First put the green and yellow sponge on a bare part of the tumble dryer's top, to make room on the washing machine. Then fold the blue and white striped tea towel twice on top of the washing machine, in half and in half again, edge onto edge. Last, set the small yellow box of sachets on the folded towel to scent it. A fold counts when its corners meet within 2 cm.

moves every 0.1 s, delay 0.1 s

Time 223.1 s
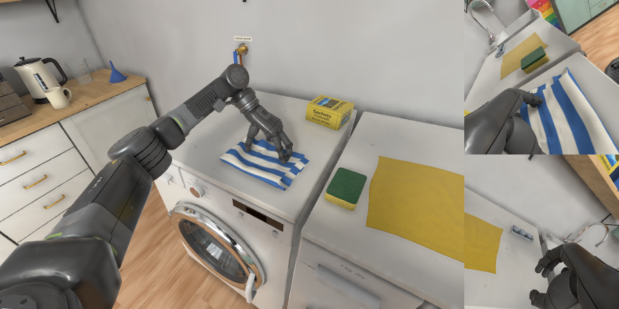C539 R601559256524596516580471553028t515525624i524568625m506568625r490540566l479539559e621535176 L516601376497600493414501552096t515510623i524396625m506394625r490460566l479461560e447566339 E536532

L499483498t500494502i500502500m500503500
L501486497500498500500t500495501i500505500m500505500
L502490496500494500500i500505500m500505500
L504494494500490500500m500505500e488498499
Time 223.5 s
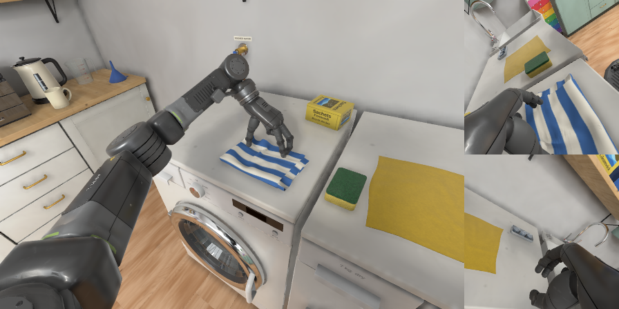C539 R601559256524596516580471553028t515525624i524568625m506568625r490540566l479539559e621535176 L516595375497600493414501551092t515505624i524399625m506396625r490460566l479461560e447563340 E536532

L506496492499486500500t500497500i500502500m500502500r500500499
L507497490499483500500t500501500i500501500m500502500
L508499489498481500500t500501500i500499500
L509499490498480500500i500499500
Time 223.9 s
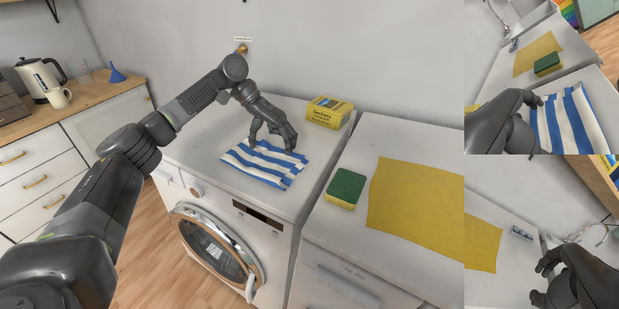C539 R601559256524596516579471553028t515525624i524568625m506568625r490540566l479539559e621535176 L518594373498600492407501537086t515503624i524403625m506400625r490460566l479461560e441564339 E536532

L509499489498480500500
L509499489499481500500
L509498489499481499500
L509499489499480499500
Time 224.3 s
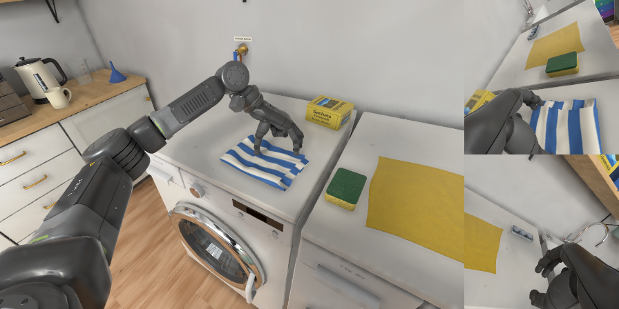C539 R601559256524596516580471553028t515525624i524568625m506568625r490540566l479539559e621535176 L522594368501599490400501506088t515504624i524402625m506401625r490460566l479461560e435565338 E536532

L508499489499481500500
L509499489498481500500e493495499
L509498489498481500500
L508499490499481500500
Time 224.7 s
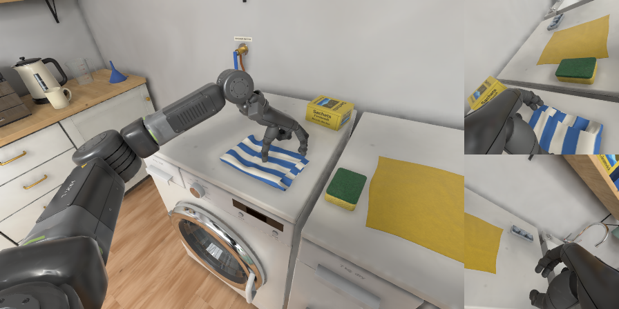C539 R601559256524596516580471553028t515525624i524568625m506568625r490540566l479539559e621535176 L527593364504599489402501478088t515504624i524402625m506401625r490460566l479461560e431564337 E536532

L508499490499483500500
L506500492499487500500
L504502494499491500500
L502507495499495500500
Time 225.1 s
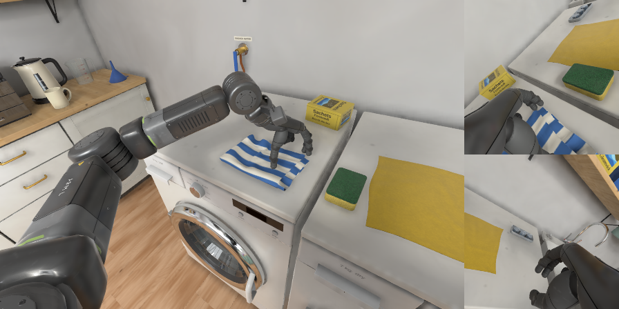C539 R601559256524596516580471553028t515525624i524568625m506568625r490540566l479539559e621535176 L530593360507599488411501455088t515504624i524402625m506401625r490460566l479461560e431563337 E536532

L501509495
L501506496
hold
hold
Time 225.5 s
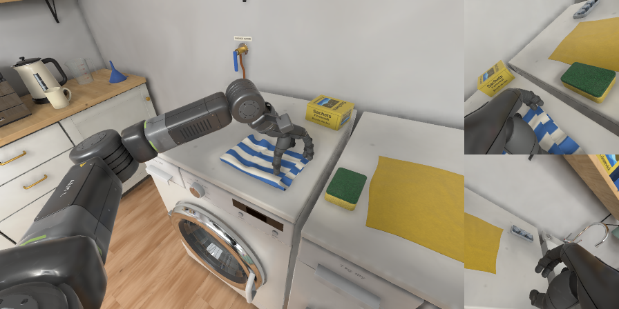C539 R601559256524596516580471553028t515525624i524568625m506568625r490540566l479539559e621535176 L531596359507599488413500451088t515504624i524402625m506401625r490460566l479461560e431564337 E536532

hold
L501503500
L502507499
L502509499
L501508499
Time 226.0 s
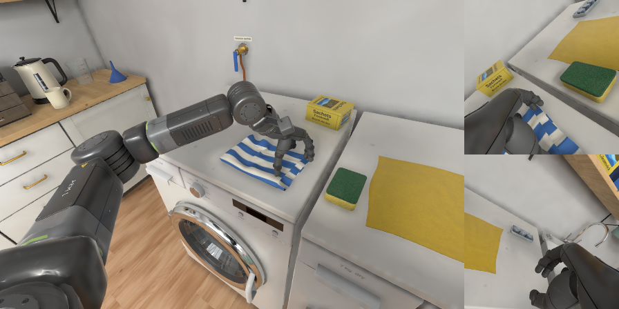C539 R601559256524596516580471553028t515525624i524568625m506568625r490540566l479539559e621535176 L531598359507599488413500451088t515504624i524402625m506401625r490460566l479461560e431565337 E536532

L500506499
L499505499
L499503499
Lt500502500i500498500m500499500
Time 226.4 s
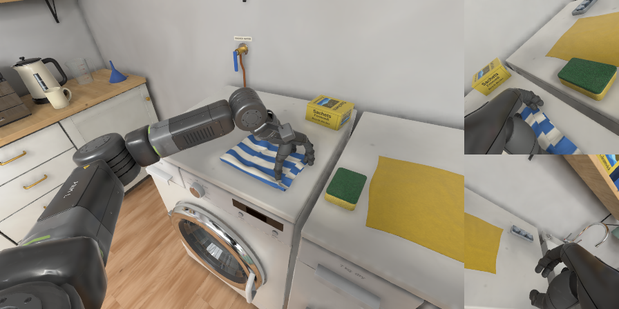C539 R601559256524596516580471553028t515525624i524568625m506568625r490540566l479539559e621535176 L532601359507599488413500451088t515504624i524402625m506401625r490460566l479461560e431566336 E536532

L498502499
L497502498t500503500i500498500m501498500
Lt500504499i500498500m501496500
L496502498501500500500
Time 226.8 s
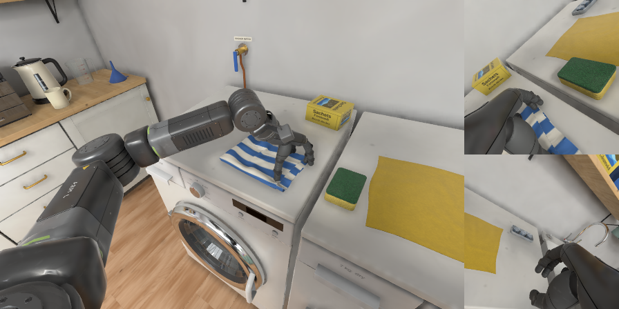C539 R602559256524596516580471553028t515525624i524568625m506568625r490540566l479539559e621535176 L531601358508599488413501451092t515507624i524399625m506400625r490460566l479461560e431567336 E536532

L496502498t500506499i500497500m500494501
L496501497t499504499i500499500m500496501
L496501497t499507497i500497499m499494500
L496502498m499495499
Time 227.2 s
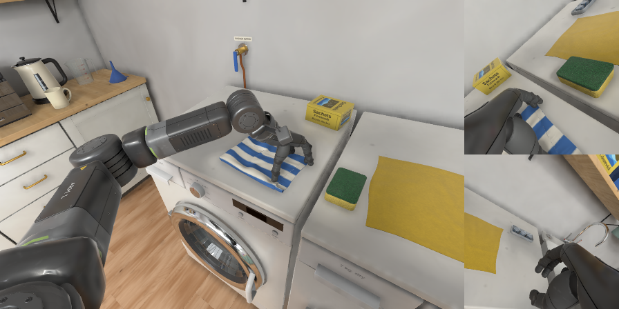C539 R602559256524596516580471553028t515525624i524568625m506568625r490540566l479539559e621535176 L531601358508599489413501452096t515511623i524397625m507395626r490460566l479461560e430567336 E536532

Lm499496499
Lt500501500
Lt501499501
L499500499t501496501m499499500
Lt501494502m500500501
Lt501494502
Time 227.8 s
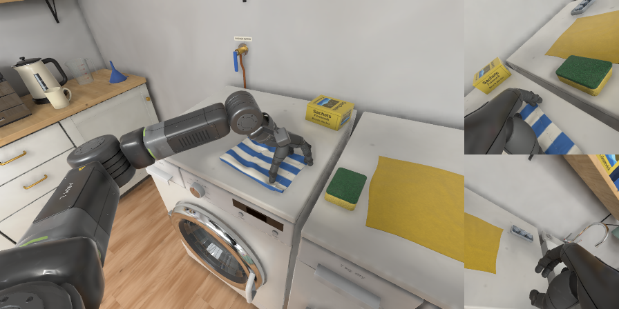C539 R602559256524596516580471553028t515525624i524568625m506568625r490540566l479539559e621535176 L530602358508599489412502452096t515512622i524394624m506391625r490460566l479461560e429567336 E536532

Lt501495502m500502501
Lt500495501
Lm500503500
Lt500498500
Lt499499500
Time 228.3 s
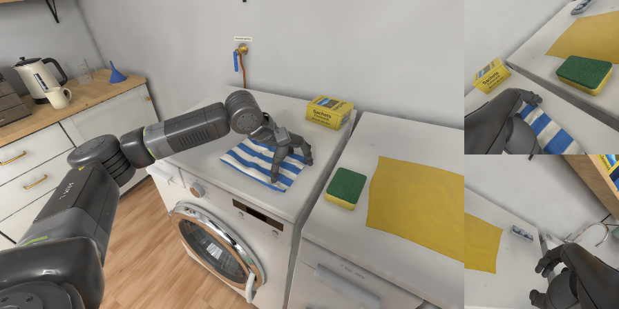C539 R602559256524596516580471553028t515525624i524568625m506568625r490540566l479539559e621535176 L530602358508599489413501452096t516508623i524394624m506393625r490460566l479461560e429567336 E536532

Lm499502500
hold
Lm499502500
hold
Lm500502501
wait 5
Lm501501500
hold
hold
hold
Lt499500500
hold
hold
Lm499501500
Lt498499500
Lm499500500
hold
hold
hold
Lt499500500m500500501
L499498500
L499492500
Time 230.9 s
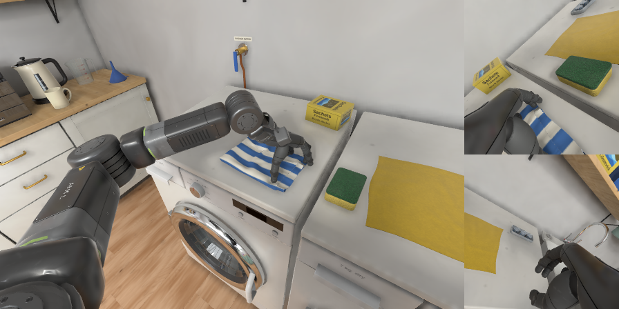C539 R602559256524596516580471553028t515525624i524568625m506568625r490540566l479539559e621535176 L530601358508599489413501452096t515508623i524394624m506394625r490460566l479461560e429567336 E536532

L499486500500500499500t500499500
L500483499t500502500
L501484500t501504500m500500499
L503485503502499500500
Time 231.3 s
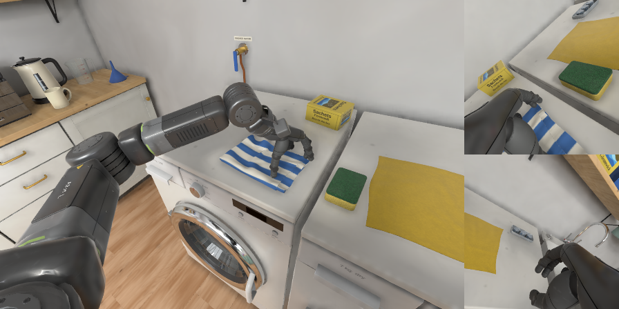C539 R601559256524596516580471553028t515525624i524568625m506568625r490540566l479539559e621535176 L530596357508599489413502451096t515509623i524394624m506394626r490460566l479461560e429565336 E536532

L506487510505496499500
L512489519508493498500
L517490526510492497500e516495505
L520489530513490496500
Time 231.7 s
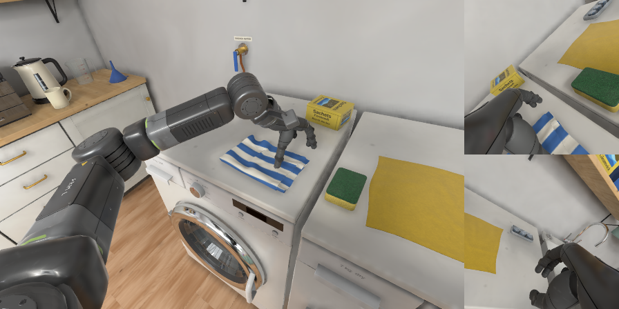C539 R601559256524596516579471553028t515525624i524568625m506568625r490540566l479539559e621535176 L534592364511599497416508446096t515512623i524394624m506394625r490460566l479461560e432564337 E536532

L520489531514490496500
L520490529513490496500
L516492524510492497500
L512493518508494498500
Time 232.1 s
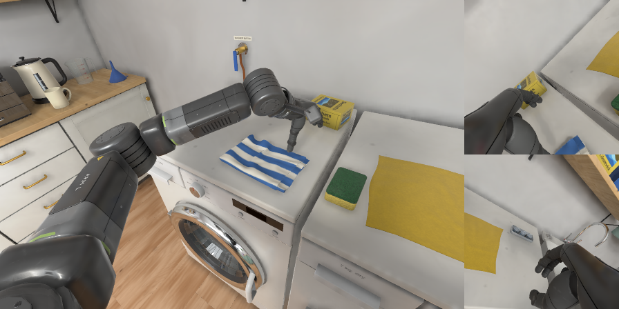C539 R601559256524596516580471553028t515525624i524568625m506568625r490540566l479539559e621535176 L542588376515598515424521438096t515512623i524394624m506394625r490460566l479461560e440563339 E536532

L507495511506496498500
hold
hold
L499499499500500500500
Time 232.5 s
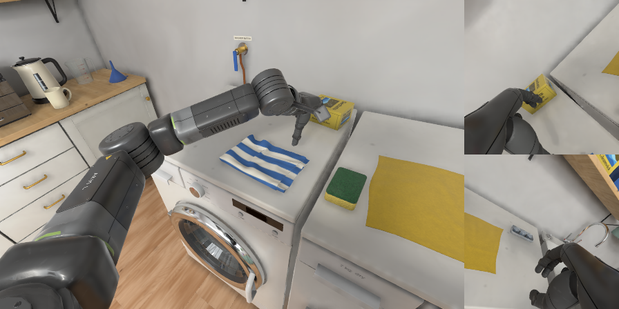C539 R601559256524596516580471553028t515525624i524568625m506568625r490540566l479539559e621535176 L545586382516596524429528436096t515512623i524394624m506394625r490460566l479461560e444563339 E536532

hold
Lt500501499i500498499
Lt500507497i499492496m500495498r500500506l500500501
Lt498514493i498487493m499489494r498491529l501500515
Lt502521487i497482488m498481487r496456548l497480540
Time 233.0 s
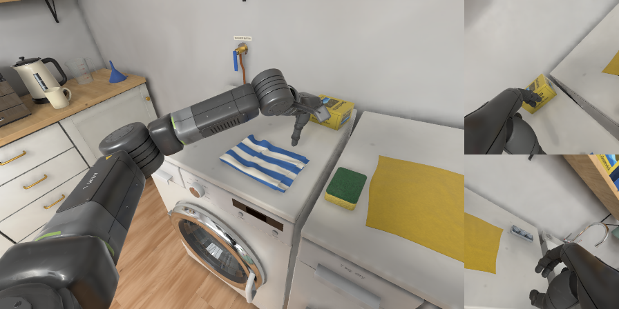C539 R601559256524596516580471553028t515525624i524568625m506568625r490540566l479539559e621535176 L545586382516596524429528436096t515516621i523389622m506391624r490460570l479461561e444563339 E536532

Lt500517488i498483487m498482486r495419533l492438538
Lt499510491i499490491r498422507l489417507
Lt499504495i500495495m500494495r502458493l491438485
Lt500502497r502485493l499473480
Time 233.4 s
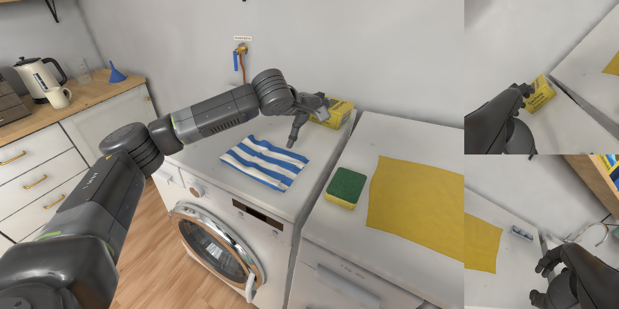C539 R601559256524596516580471553028t515525624i524568625m506568625r490540566l479539559e621535176 L545586382516596524429528436096t515535608i521371608m504371609r485379610l469390598e444563339 E536532

Lm500499499r502493496l501493492
L502496503501500500500t500495505i500507506m500506505r501502503l504508507
L509491509503499499500t500488509i500513510m500512510r500510509l502512511
L517484517506498498500t500488509i500513510m500512510r500511509l502511510
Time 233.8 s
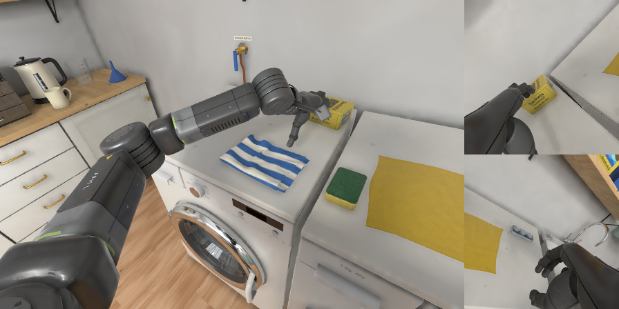C539 R601559256524596516580471553028t515525624i524568625m506568625r490540566l479539559e621535176 L546585383516596524429528436096t515534610i521374611m504373611r488374608l471383592e444563339 E536532

L524478525509498498500t500490506i500512508m500512508r500512508
L528474530510497498500i500505503m500505503r500506504e534488501
L530473531511497497500t500496502i500505503m500505503r500505503e538487500
L532475534511497497500t500497502e539489496
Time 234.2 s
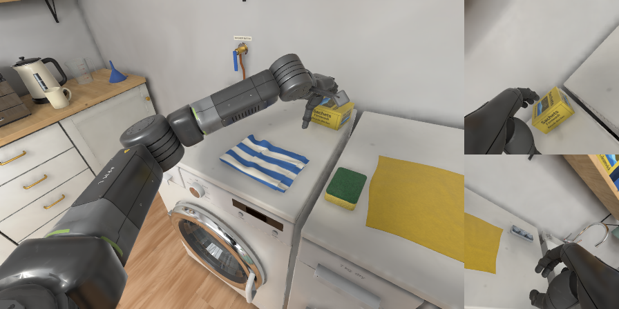C539 R601559256524596516580471553028t515525624i524568625m506568625r490540566l479539559e621535176 L557577394517592536432538437096t515521617i521387620m504386620r488386618l472391599e455560340 E536532

L533482536511497497500t500498502i500501500m500501500e545492494
L531491537509498497500t500495502i500507503m500505502e547493491
L527504534t500501499i500500501m500501501
L521511530t500494502i499500500m499500500
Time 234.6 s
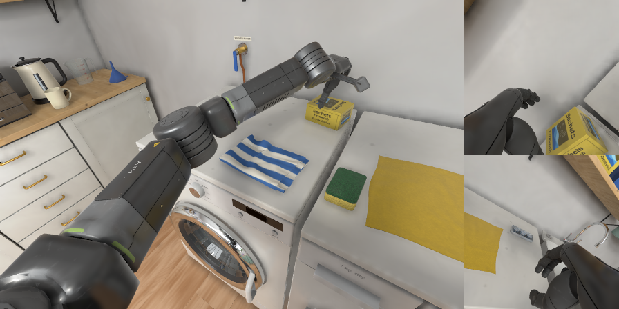C539 R601559256524596516580471553028t515525624i524568625m506568625r490540566l479539559e621535176 L569571407519586547435547440096t515518620i521390621m504389622r488388619l472391599e473556338 E536532

L515512522t500501500i500498499m500498500
L509508514i500499499m500499500
L503503506
hold
